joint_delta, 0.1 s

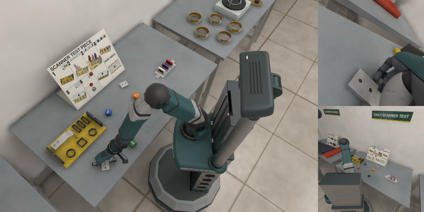R joints -20 31 128 -17 0, 505 180 -2, 0 0 -100, 94 34 0, 31, tips 16 15 107, 16 79 108, 6 44 74. Torso joints 572. Base. Camera 242 607 1301, 0 -53 -85, -100 -8 5

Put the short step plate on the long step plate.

R500502500498500500t501499500i500500500m500500500 B500500500
